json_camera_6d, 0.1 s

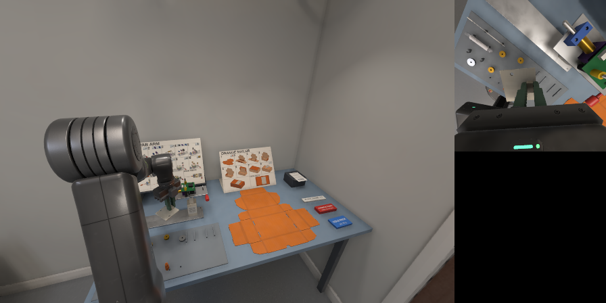R -259 253 701, 0 92 40, 53 -34 78, 13. Camera 707, 0 -92 -40
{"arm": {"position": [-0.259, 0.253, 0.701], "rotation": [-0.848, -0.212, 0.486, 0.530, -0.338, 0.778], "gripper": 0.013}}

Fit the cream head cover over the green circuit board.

{"arm": {"position": [-0.248, 0.217, 0.714], "rotation": [-0.755, -0.262, 0.602, 0.656, -0.300, 0.692], "gripper": 0.000}}
